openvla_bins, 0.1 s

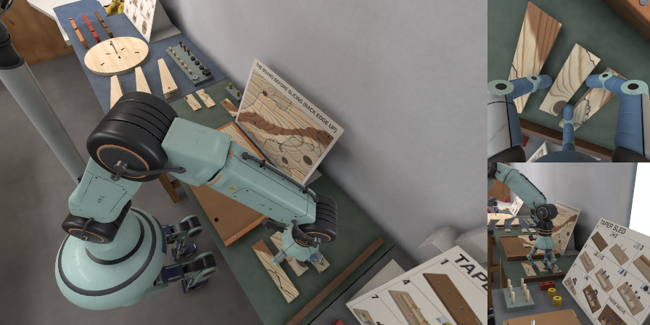R 134 251 654, -3 57 82, 82 -45 34, 58, tips 0 -37 139, 32 18 138, -32 18 138. Base. Camera 693, 0 -54 -84

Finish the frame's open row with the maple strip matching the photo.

128 128 128 128 128 128 94 128 130 126 124 125 124 132 125 124 128 128 128
